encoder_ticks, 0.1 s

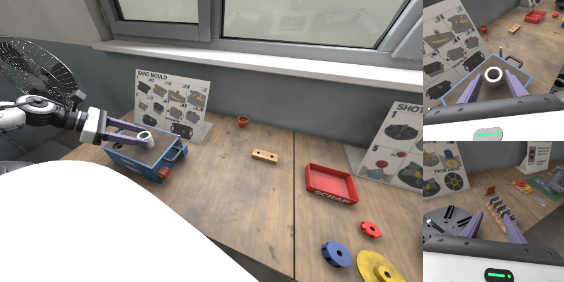R joints 47 106 -68 97 -121 22 48, 470 -693 168, 73 -34 -59, -42 -91 0, 60. L joints 72 131 -94 117 -34 43 -78, 306 482 155, 66 -39 -64, -50 -86 0, 66. Torso joints 346. Base. Head 35 45. Camera 137 47 518, 58 40 -71, 57 -82 0
2586,3254,1275,3152,672,2293,2592,60,2871,3541,976,3377,1661,2539,1166,66,346,0,0,2048,2445,2560

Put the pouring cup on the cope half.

2586,3253,1275,3152,671,2294,2593,60,2843,3525,1042,3376,1654,2545,1219,82,347,0,0,2048,2445,2559
